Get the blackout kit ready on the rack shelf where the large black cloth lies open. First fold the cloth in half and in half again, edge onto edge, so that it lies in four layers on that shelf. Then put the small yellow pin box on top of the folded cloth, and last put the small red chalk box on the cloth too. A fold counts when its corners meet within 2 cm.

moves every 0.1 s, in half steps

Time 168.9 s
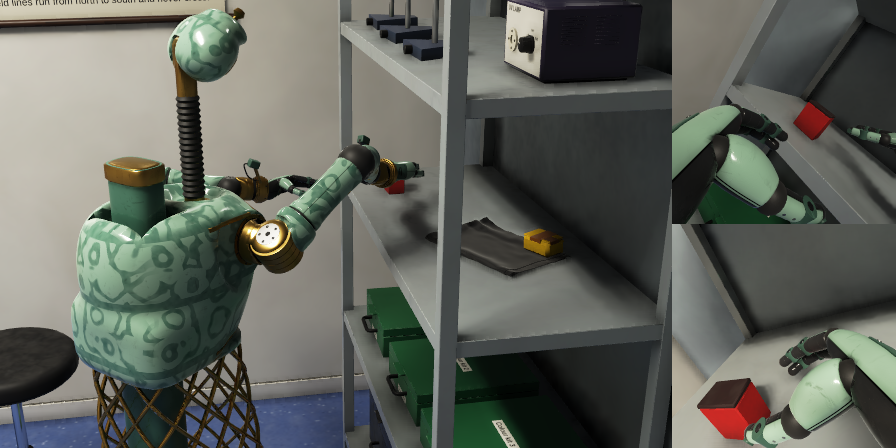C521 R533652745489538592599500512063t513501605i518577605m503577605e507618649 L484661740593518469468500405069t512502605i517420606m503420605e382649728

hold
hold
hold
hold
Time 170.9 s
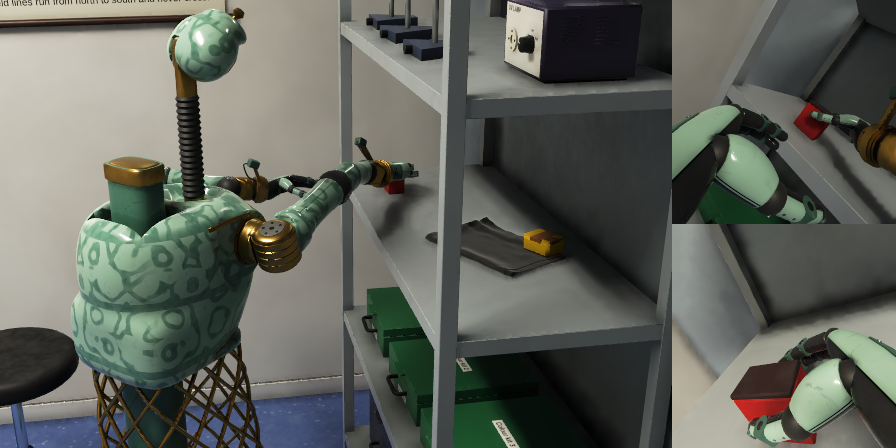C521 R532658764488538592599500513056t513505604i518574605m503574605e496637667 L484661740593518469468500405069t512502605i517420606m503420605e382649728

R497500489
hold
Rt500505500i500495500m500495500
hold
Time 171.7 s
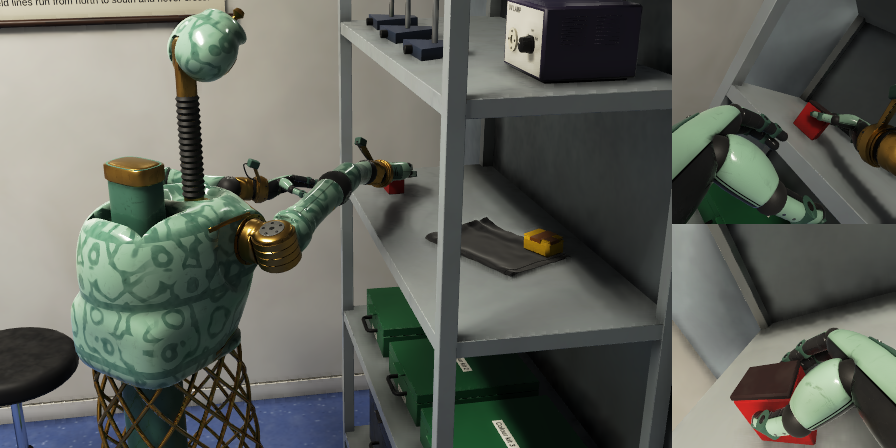C521 R532658764488537592599500513041t513512604i517566605m503566605e496637667 L484661740593518469468500405069t512502605i517420606m503420605e382649728

Rt500504500i500495500m500495500
Rt500504500i500495500m500495500
Rt500501500i500499500m500499500
Rt500508499i500496499m500498499
Rt501516497i500491498m500496499
Rt501520495i500488497m500494498
Rt502519496
Rt502520496i500487497m500492498
R498494487
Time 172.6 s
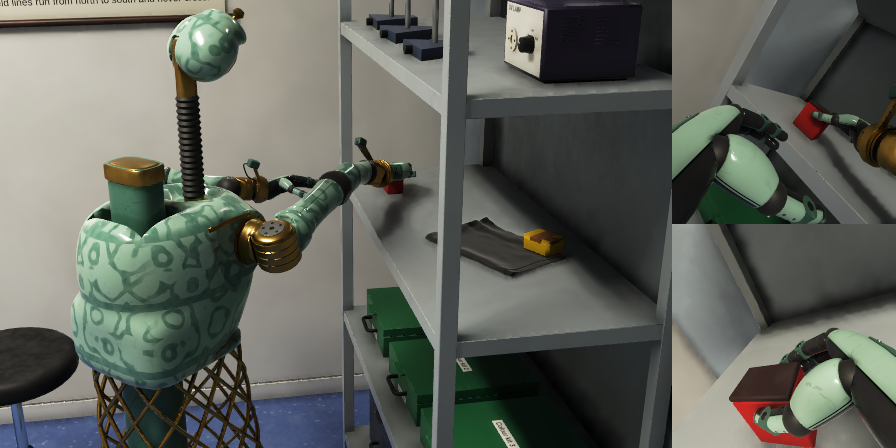C521 R532658764488537592599500513035t513515604i518562605m503563605e496637667 L484661740593518469468500405069t512502605i517420606m503420605e382649728

R496482486
R496468479
R499456467
R500460465
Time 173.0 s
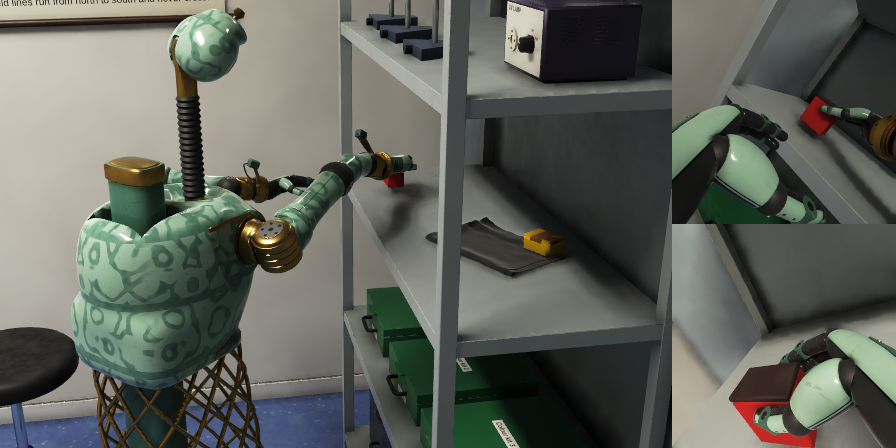C521 R532651762488538592599500513035t513515604i518562605m503563605e497630665 L484661740593517469468500405069t512502605i517420606m503420605e382649728

R498480476
hold
hold
hold
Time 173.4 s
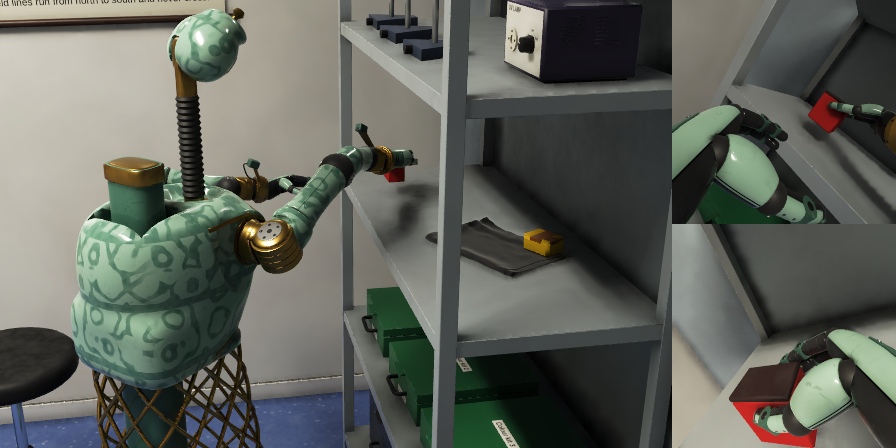C521 R532649760488538592599500513035t513515604i518562605m503563605e498627663 L484661740593518469468500405069t512502605i517420606m503420605e382649728

hold
R514500453500510500500e517474475
R532500414500520500500
R538498399502524501500
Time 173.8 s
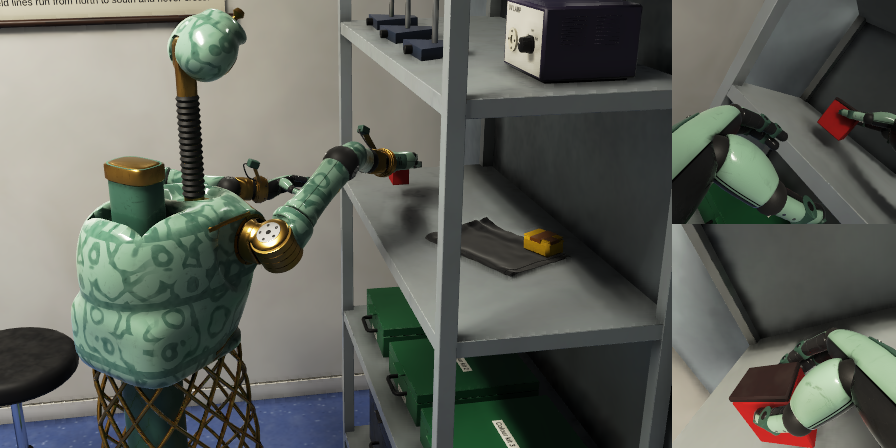C521 R536648752495538592600500505035t513515604i518562605m503563605e501620657 L484661740593517469468500405069t512502605i517420606m503420605e382649728

R538500399502524501500
R539500402499524502500
R540500405499526502500
R541500406500526500500
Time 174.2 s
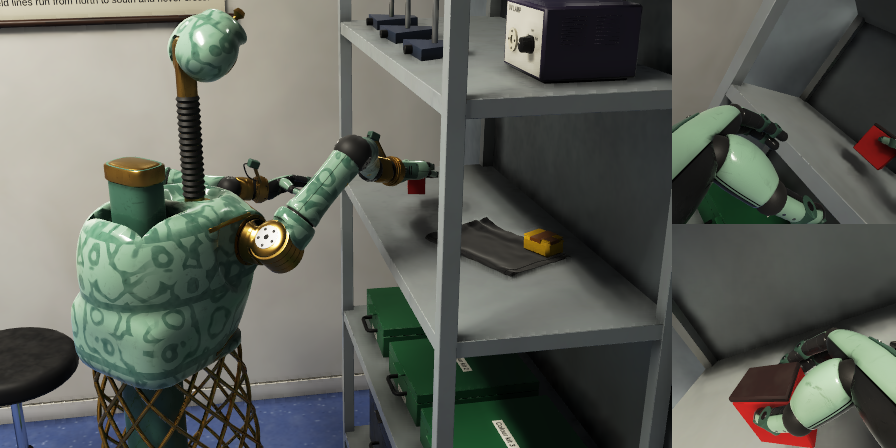C521 R545648731512537592599500487035t513515604i518562605m503563605e506612643 L484661739593518469468500405069t512502605i517420606m503420605e382649728

R541500406500526500500
R542500404499526502500
R542500404497526501500e518496450
R541500406497526501500
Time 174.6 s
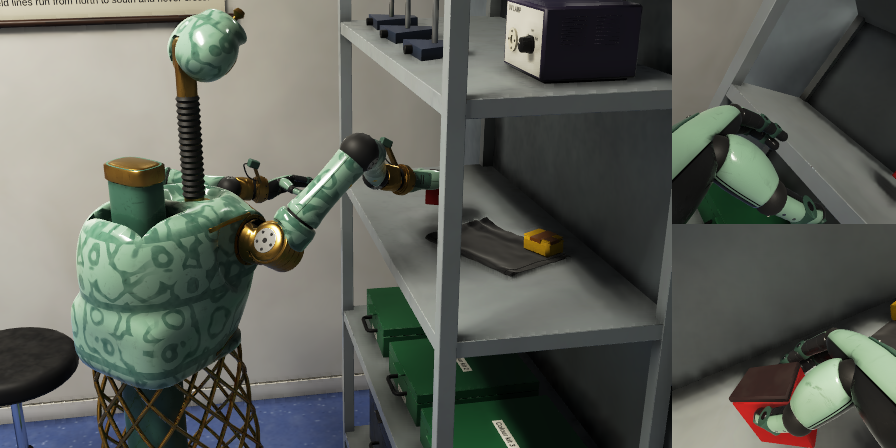C521 R555647711529537588595500469035t513515604i518562605m503563605e509608630 L484661739593518469468500405069t512502605i517420606m503420605e382649728

R541500406499526502500
R541500406500526500500
R540500408500526500500
R540502412497524501500
